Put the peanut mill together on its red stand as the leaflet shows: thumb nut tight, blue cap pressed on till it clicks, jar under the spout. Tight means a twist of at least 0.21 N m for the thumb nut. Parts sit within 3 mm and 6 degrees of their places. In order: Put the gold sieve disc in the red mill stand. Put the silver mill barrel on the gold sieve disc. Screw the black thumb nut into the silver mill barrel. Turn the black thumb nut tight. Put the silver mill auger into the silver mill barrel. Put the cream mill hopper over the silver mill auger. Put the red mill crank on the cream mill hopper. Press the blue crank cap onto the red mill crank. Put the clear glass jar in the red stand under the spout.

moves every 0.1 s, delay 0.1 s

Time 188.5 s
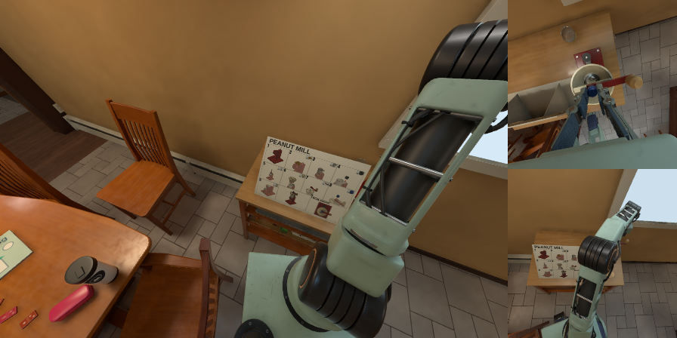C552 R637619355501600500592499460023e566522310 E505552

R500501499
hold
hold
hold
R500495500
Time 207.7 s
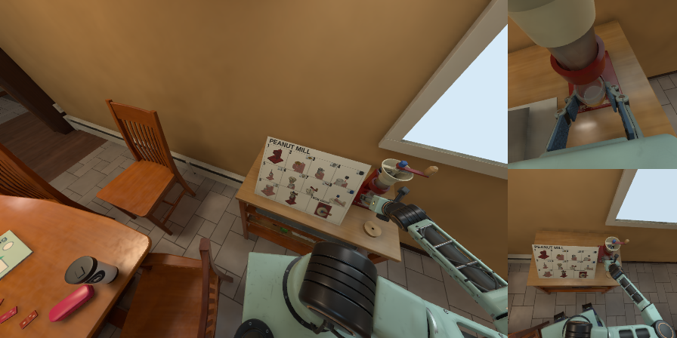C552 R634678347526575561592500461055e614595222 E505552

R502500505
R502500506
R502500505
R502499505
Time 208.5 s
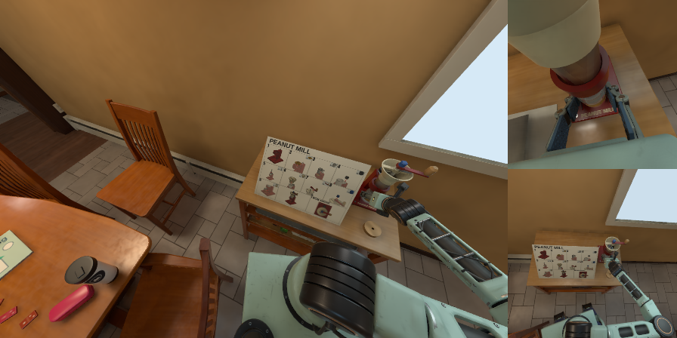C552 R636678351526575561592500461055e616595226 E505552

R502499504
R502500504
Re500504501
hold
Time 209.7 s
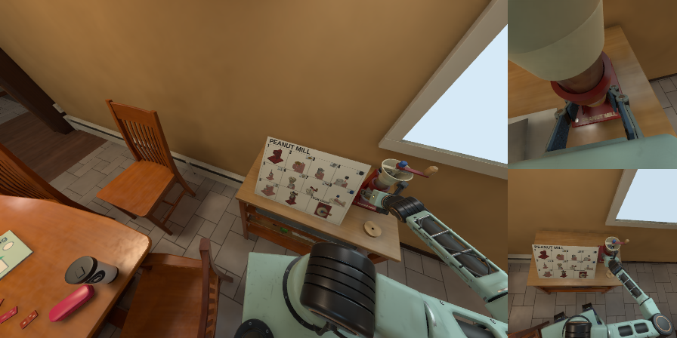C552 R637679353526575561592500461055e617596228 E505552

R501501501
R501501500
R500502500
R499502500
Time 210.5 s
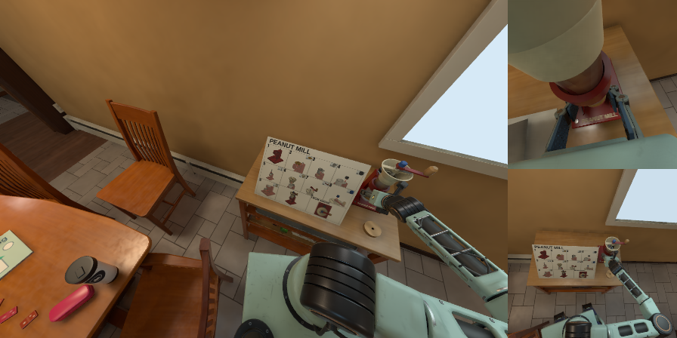C552 R637679354526575561592500461055e617596228 E505552

hold
hold
hold
R500500500500500500517
hold
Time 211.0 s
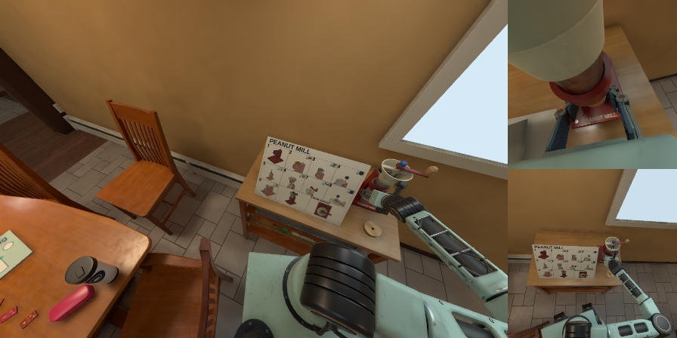C552 R637679354526575561592500461055e617597228 E505552

hold
hold
hold
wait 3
R499498498
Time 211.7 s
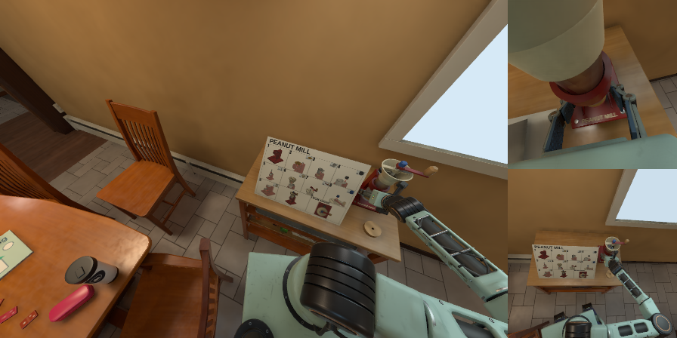C552 R637679354526575561592500461072e617597228 E505552

R498494495
R497490492
R496486489
R494482485
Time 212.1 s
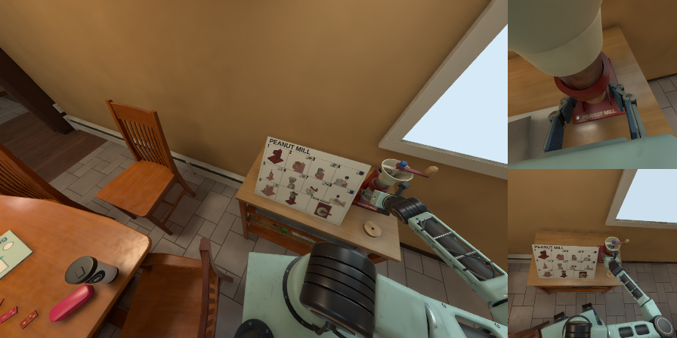C552 R636676351526575561592500461072e616595226 E505552

R493480482
R493479482
R493478482
R492478482
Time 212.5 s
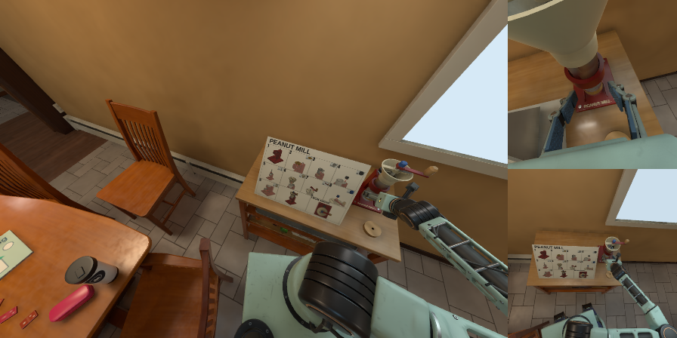C552 R633667344526575561592500461072e613587219 E505552

R492479482
R494482485
R495485488
R497490492
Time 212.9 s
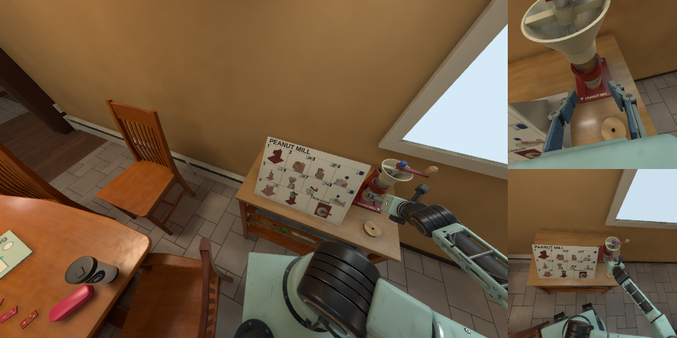C552 R630658336526575561592500461072e608577212 E505552

R498494495
R499497498500500501500
hold
hold
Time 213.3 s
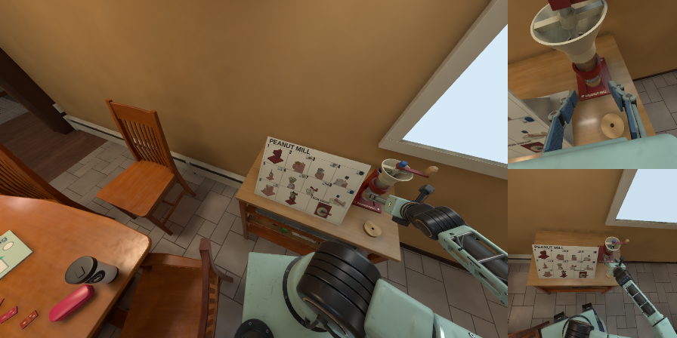C552 R629656334526575561592500461072e606573209 E505552

hold
R501498496
R502496492500500500503
R504492487500500500503
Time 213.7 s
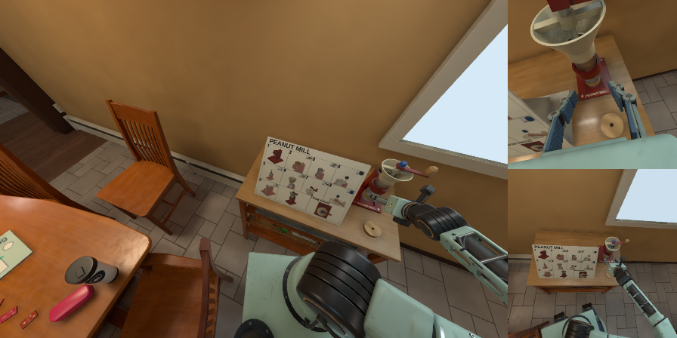C552 R629655333526575561592501461072e605572209 E505552

R506489483500500500511
R507486478
R508484474500500500516e476468485
R508483472e474466488
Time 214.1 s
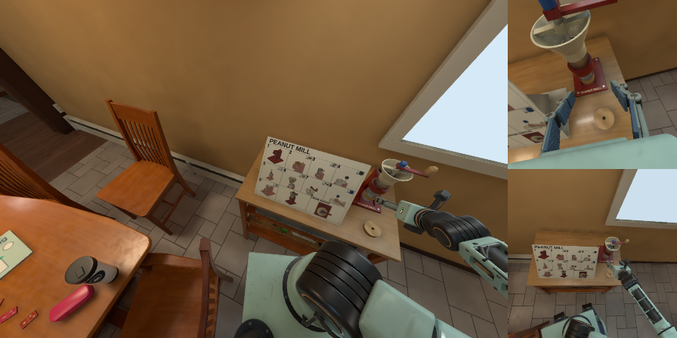C552 R632650325526575561592500461086e599563204 E505552

R508483473500500500511e474467492
R508486477e478474494
R507489482500500500513e482485493
R504493488e488495493
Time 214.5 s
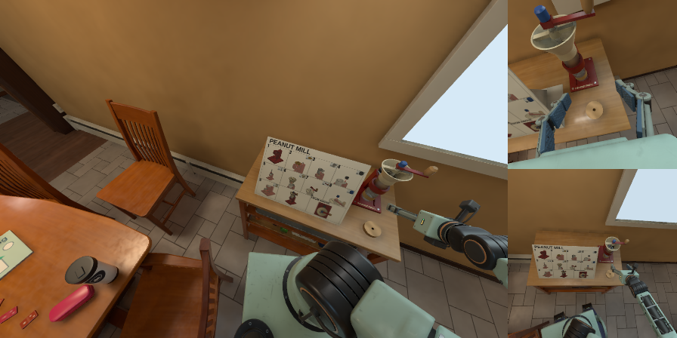C552 R635643314526575561592500461103e588550200 E505552

R502495492e493500494
R501498496e497500496
hold
hold
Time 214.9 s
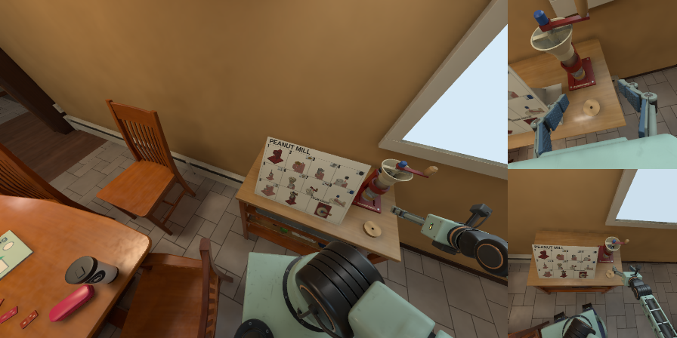C552 R636641311526575561592500461111e585549198 E505552

hold
hold
hold
hold
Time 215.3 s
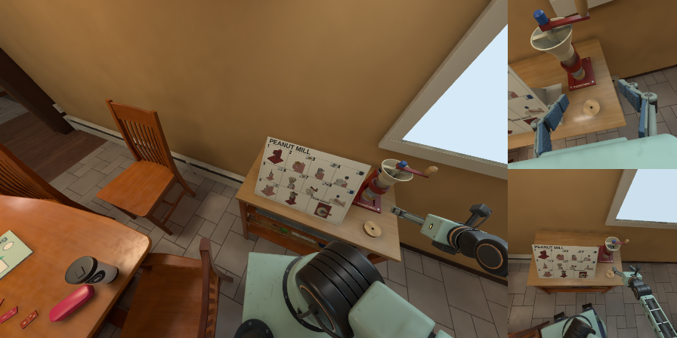C552 R636642311526575561592500461111e585549198 E505552

hold
hold
hold
hold
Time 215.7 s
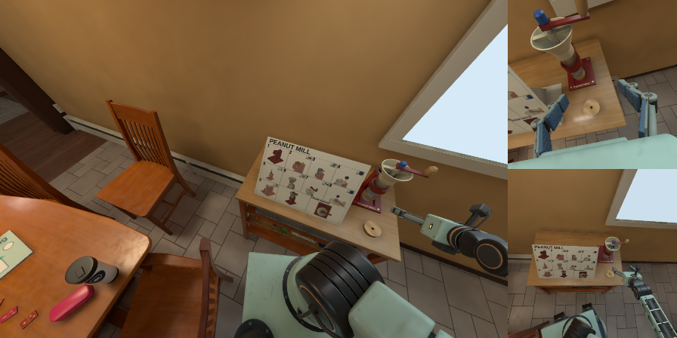C552 R636642311526575561592500461111e585549198 E505552

done
